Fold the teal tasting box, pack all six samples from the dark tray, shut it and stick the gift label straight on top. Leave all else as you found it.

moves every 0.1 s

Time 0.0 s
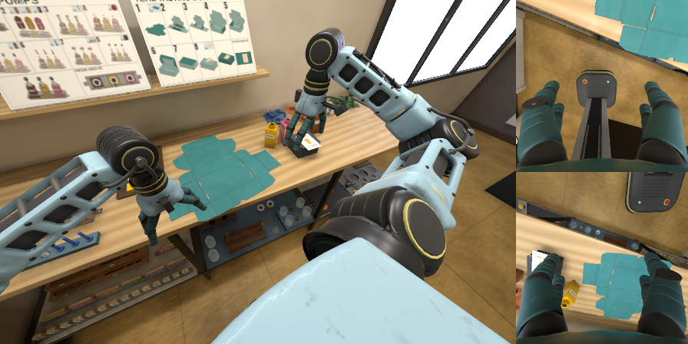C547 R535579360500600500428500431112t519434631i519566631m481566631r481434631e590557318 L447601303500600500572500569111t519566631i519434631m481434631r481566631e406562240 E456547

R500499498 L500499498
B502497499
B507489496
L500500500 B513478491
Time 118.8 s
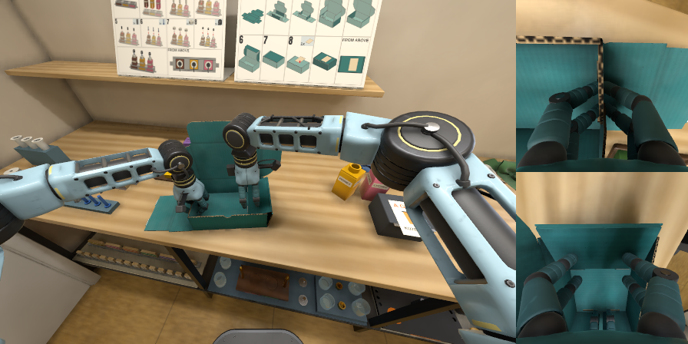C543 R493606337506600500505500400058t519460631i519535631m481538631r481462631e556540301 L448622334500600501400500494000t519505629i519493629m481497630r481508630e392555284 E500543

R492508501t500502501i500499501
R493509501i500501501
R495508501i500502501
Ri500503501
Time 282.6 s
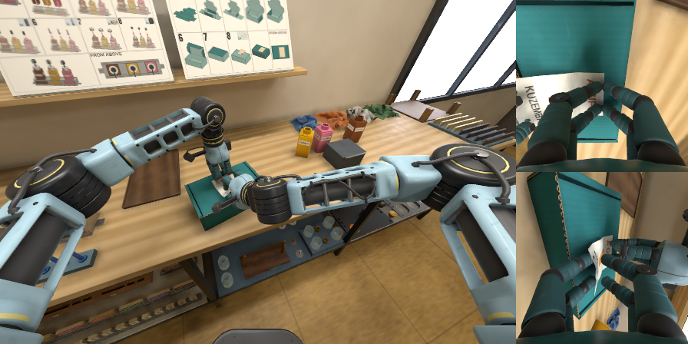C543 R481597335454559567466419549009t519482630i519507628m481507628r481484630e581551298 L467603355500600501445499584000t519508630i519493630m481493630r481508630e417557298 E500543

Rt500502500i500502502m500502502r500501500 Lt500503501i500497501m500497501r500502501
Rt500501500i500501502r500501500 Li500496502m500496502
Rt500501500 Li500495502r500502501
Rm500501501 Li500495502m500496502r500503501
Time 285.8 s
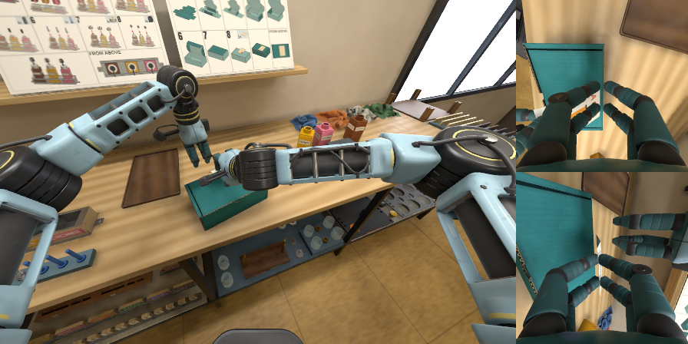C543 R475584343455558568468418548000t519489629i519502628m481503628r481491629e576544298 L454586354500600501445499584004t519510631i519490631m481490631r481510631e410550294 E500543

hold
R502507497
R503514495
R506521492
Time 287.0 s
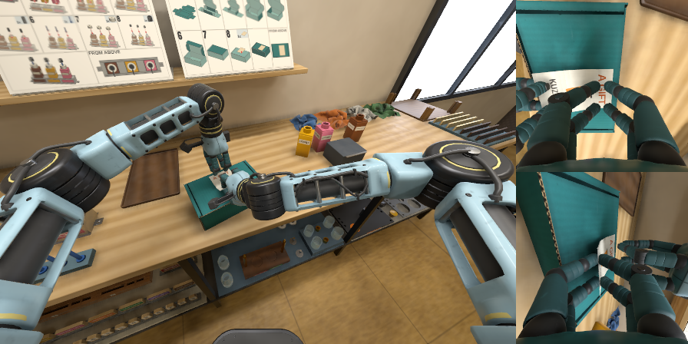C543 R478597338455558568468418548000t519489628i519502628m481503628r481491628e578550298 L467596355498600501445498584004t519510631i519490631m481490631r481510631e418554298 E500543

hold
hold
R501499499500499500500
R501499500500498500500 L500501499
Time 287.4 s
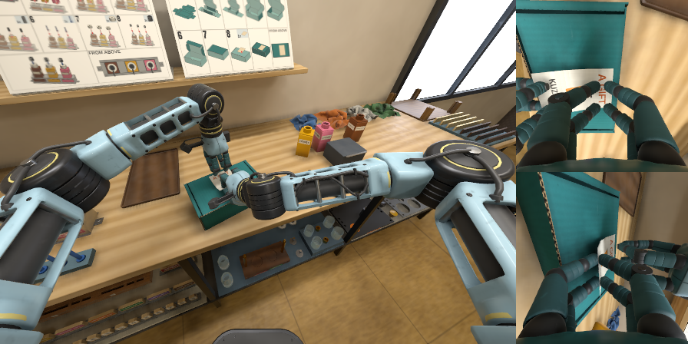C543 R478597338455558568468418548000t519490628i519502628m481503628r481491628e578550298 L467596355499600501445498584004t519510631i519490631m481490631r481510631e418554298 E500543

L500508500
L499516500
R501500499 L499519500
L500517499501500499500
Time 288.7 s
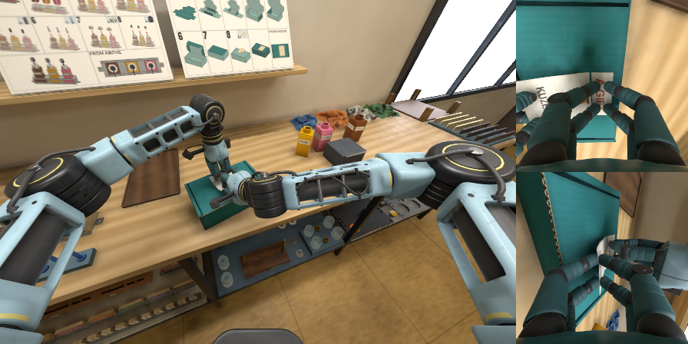C543 R479597339454558567468418548000t519490628i519502628m481503628r481491628e579550299 L467602356499600502445498584003t519510631i519490631m481491631r481510631e417557298 E500543

Rt500499500i500500501m500501500r500501500
Rt500498500i500502500m500502500r500498500
Rt500496500i500504500m500504500r500496500
Rt500488501i500517501m500517501r500488501 Lr500501501
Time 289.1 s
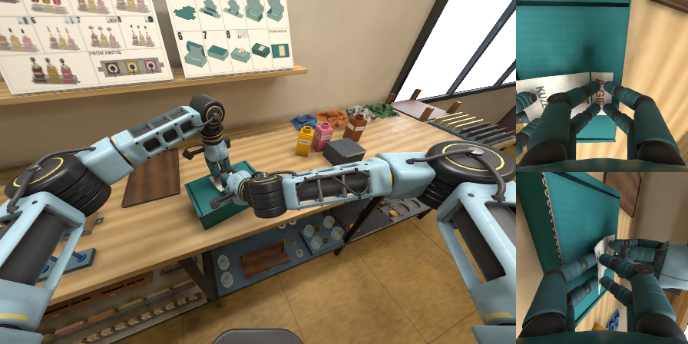C543 R479597339454558567468418548002t519487628i519505628m481506628r481488629e579550299 L467602356499600502445497584003t519510631i519490631m481490631r481509631e417557298 E500543

Rt500477502i500524503m500524503r500477502
Rt500475501i500523502m500522502r500475501
Rt500479500r500477500 Lt500499501
Rt500486499m500508500r500483499
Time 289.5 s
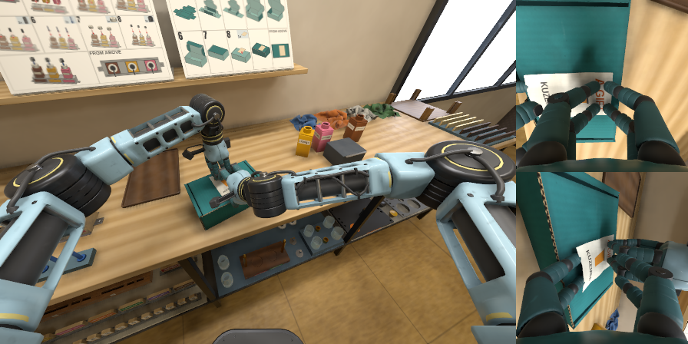C543 R478597339454557568468418547048t519464630i519528630m481528631r481465631e579550299 L467602356499600502445498584003t519510631i519490631m481490631r481509631e417557298 E500543

Rt500490500i500504500 Lm500500501
Rt500500501i500495500m500494500r500503500
Rt500508500i500487498m500487498r500513499 Lr500502501
Rt500513499i500481496m500481496r500520497
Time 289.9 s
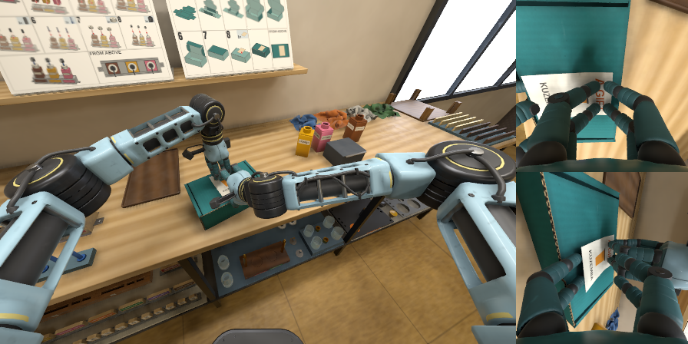C543 R478597339454557567468418547040t519467630i519523630m481523630r481469630e579550299 L467602356499600503446497584003t519510631i519490631m481490631r481509631e417557298 E500543

R500500500t500512499i500487497m500487497r500519497
Rt500500501i500511502m500511502r500496501 Lr500502501
R500498500
R500498500 Lm500499500
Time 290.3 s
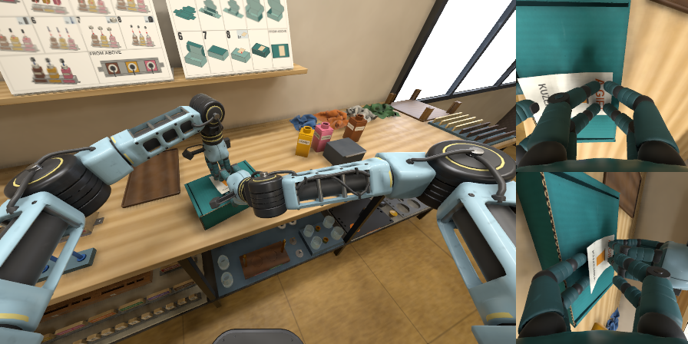C543 R478597339454558567467418548039t519471631i519526631m481526631r481472630e579550299 L467602356499600503446497584003t519510631i519490631m481490631r481509631e417557298 E500543

R500498500
Rt500499500
R500498500
Lr500503501
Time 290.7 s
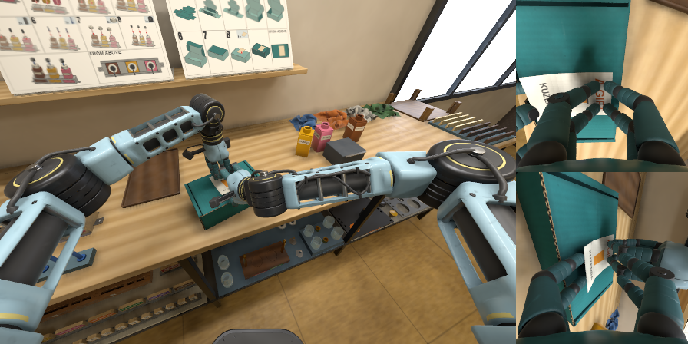C543 R478596339454558567467418548045t519469631i519530631m481531631r481469631e579550299 L467602356499600503445497584003t519509631i519490631m481490631r481509631e417557298 E500543

R500498500 Lt499500500
hold
hold
hold
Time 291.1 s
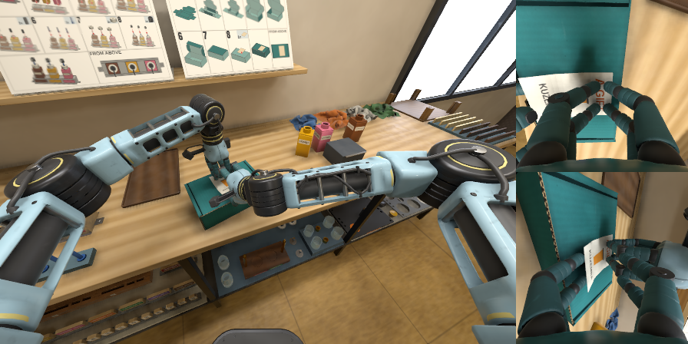C543 R478596339454558567467418548045t519469631i519531631m481531631r481469631e579550299 L467602356499600503445497584003t518510631i519490631m481490631r481509631e417557298 E500543

Lr500503501
hold
hold
R499501501 Lt500500501
hold
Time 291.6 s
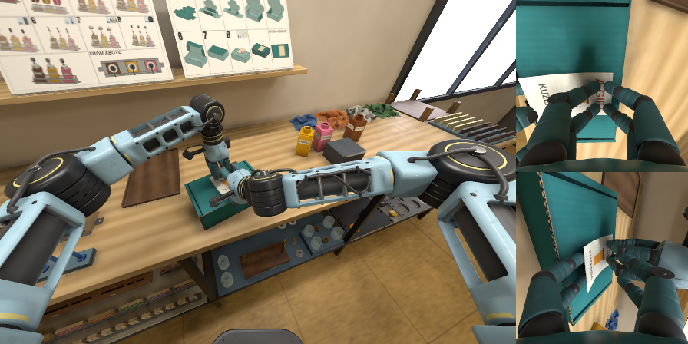C543 R478596339454558567468418548045t519469631i519531631m481531631r481469631e579550299 L467602356499600502445497584003t518510631i519490631m481490631r481510631e417557298 E500543

Li500500501
hold
Lr500504501
hold
R500500499 L500508500
R501500498
R502500496 Lr500502501
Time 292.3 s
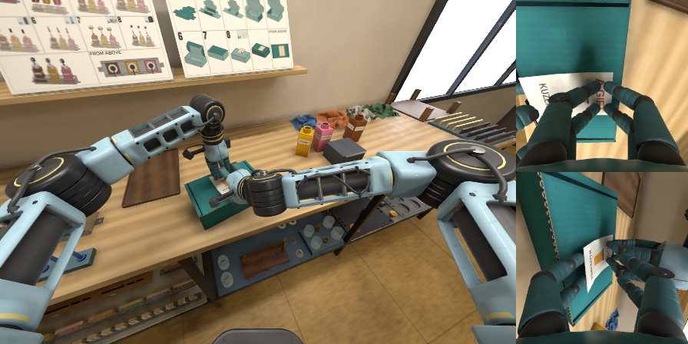C543 R478596339454558567467418548045t519469631i519531631m481531631r481469631e579550299 L467602356499600502445497584002t518510631i519491631m481490631r481511631e417557298 E500543

R504500494 Li500499500
R506499491
R508498488498500498500
R509497486496500497500 Lt500501500m500501500r500502501
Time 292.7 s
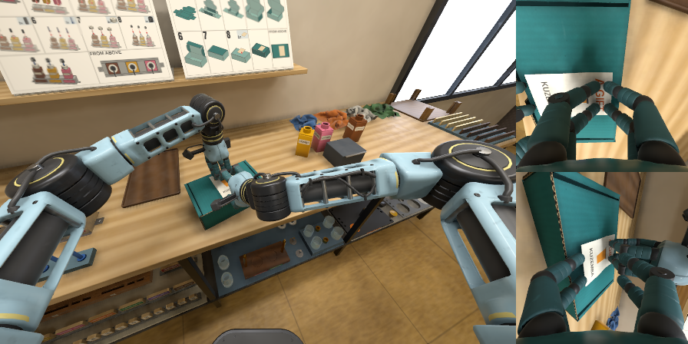C543 R480595336454558567467419548045t519469631i519531631m481531631r481469631e580550298 L467602356499600502445497584003t518509631i519490631m481490631r481510631e417557298 E500543

R507498490495500497500
R504499494
Lr500501501
R500500500 Lt500501501
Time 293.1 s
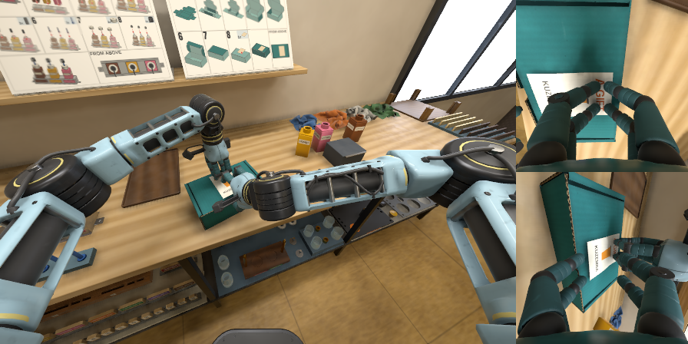C543 R482595333455562565465422551045t519469631i519531631m481531631r481469631e582548298 L467602356499600503445498584003t518510631i519490631m481490631r481511631e417557298 E500543

Li500499501
hold
hold
R508497501495500497500 Lr500500501
R517493504490500493500 L500507499
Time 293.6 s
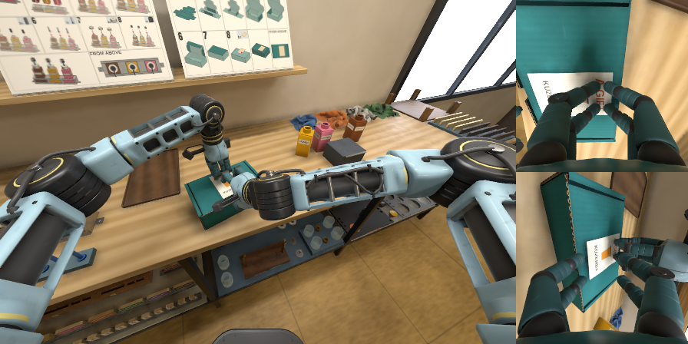C543 R482595333456563564465422552045t519469631i519531631m481531631r481469631e582548298 L467602356499600502445498584003t518509631i519490631m481490631r481510631e417557298 E500543

R533489513486500490500 L501501498
R545486522484500489500e525479485 L504496494
R554485530483500489500 L512494482
R557484533482500489500 L519495471
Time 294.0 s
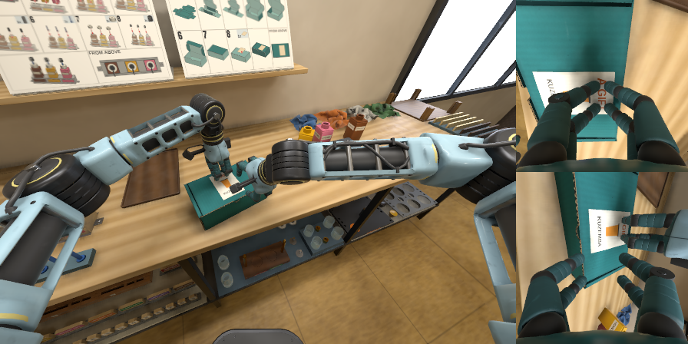C543 R496592338464577552456437564045t519469631i519531631m481531631r481469631e589542292 L468602354499600502445498584004t518510632i519490632m481491631r481511632e417556297 E500543

R558485534483500489500 L517501472m500499500
R556487535484500489500 L511507481t500499499i500501499r500499499
R549491532486500491500 L504510492
R539494527489500493500 L501509497
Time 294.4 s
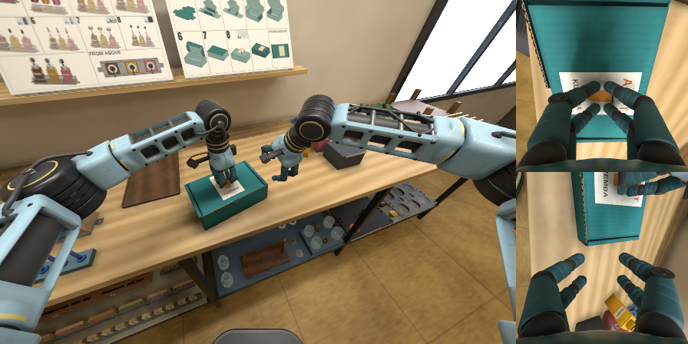C543 R514588350474589536450455574045t519469631i519531631m481531631r481469631e594541290 L472603347499600503445497584003t518510631i519490631m481490631r481510631e415558297 E500543

R525497516 L500507499
L500506499
L500500498
R501501501 L502495496499500500500t500500501i500499501
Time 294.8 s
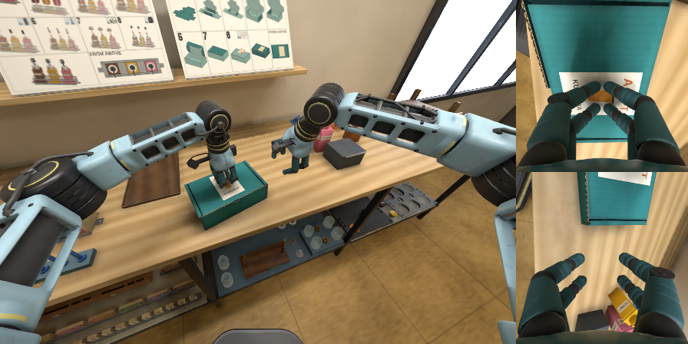C543 R520587354477592531448461576045t519469631i519531631m481531631r481469631e594541290 L472603348499600503445498584003t518510631i519491631m481490631r481510631e415558297 E500543

L510494484
L518495472
L517501472
R500499498 L510507482i500501500
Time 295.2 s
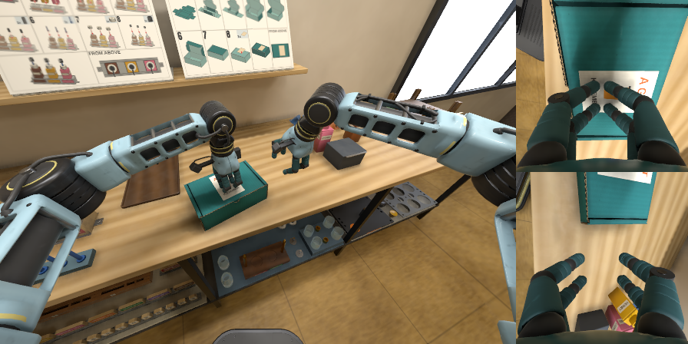C543 R520587354477592531448461576045t519469631i519531631m481531631r481469631e594541290 L476601342499600502445498584004t518510632i519490631m481490631r481510631e415558296 E500543

L504510493
L501510498
hold
hold
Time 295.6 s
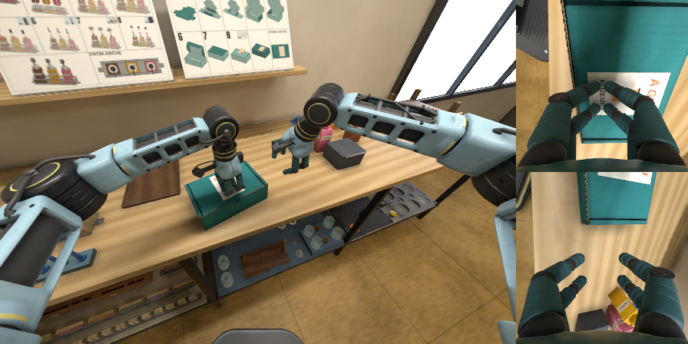C543 R520587354477592532448461576045t519469631i519531631m481531631r481469631e594541290 L478603340499600502445497584003t519510631i519490631m481490631r481510631e415559297 E500543

Lt500499500
hold
hold
R500496500t500488500i500512500m500512500r500488500 L495487493500498499500t500512500i500486500m500487500r500514500
R500492500 L489468486500496499500t500528499i500471499m500471499r500529499
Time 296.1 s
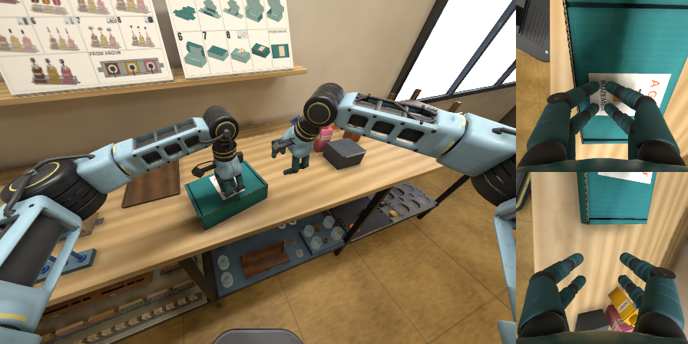C543 R520587354477592531448461576049t519467631i519532631m481532631r481467631e593541290 L477603339499600502445498583006t518512631i519489631m481488631r481511631e415558297 E500543

R500488499 L477458472500492499500t500538498i500462498m500465499r500539498e472482487
R499486497 L466461458500489499500t500524499i500475499m500476499r500525499e461477479
R499487497 L458469449499486499500t500510500i500488500m500488500r500512500e453480471
R499488499 L454475446498484499500t500500501r500501500e451487465
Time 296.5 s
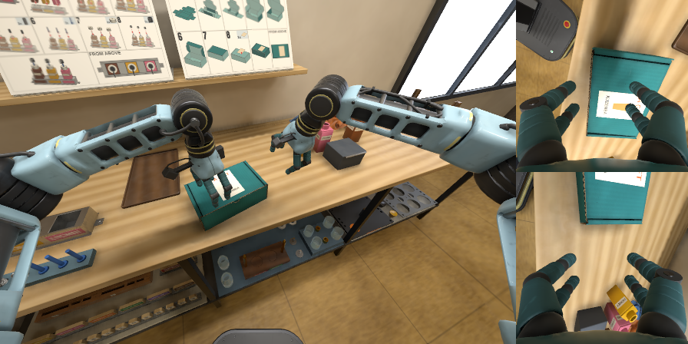C543 R520583354477592531448461576069t519457631i519542631m481542631r481457631e593539290 L467589326500600503434498575071t518544631i519456631m481457631r481544631e403552291 E500543

R500488500 L454477445498484499500t500498501r500499501e452491460
R500489500 L455478446498484500500i500501500
R500490499 L462481453498487500500
R500492499 L470485463498489500500
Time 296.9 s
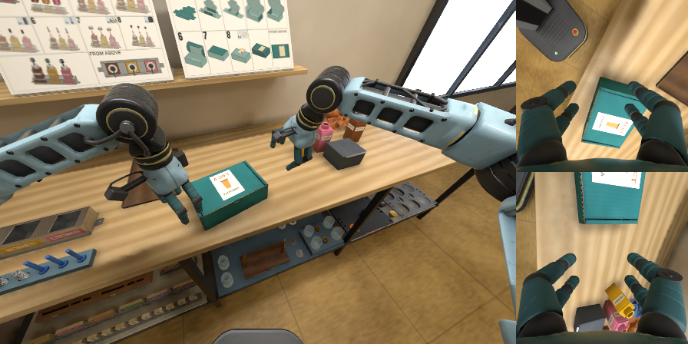C543 R520579354477592531448461576069t519457631i519542631m481542631r481457631e593538290 L453583309501600502423499563069t518543631i519457631m481457631r481543631e388549277 E500543

R500495499 L482491477
hold
L498498496498499501500
hold
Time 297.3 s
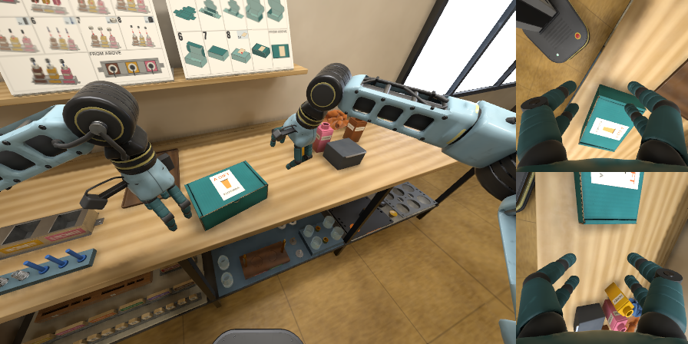C543 R520579354477592531448461576069t519457631i519542631m481542631r481457631e593538290 L449581305500600501420500560069t518543631i519457631m481457631r481543631e384549272 E500543

hold
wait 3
R501499498
hold
hold
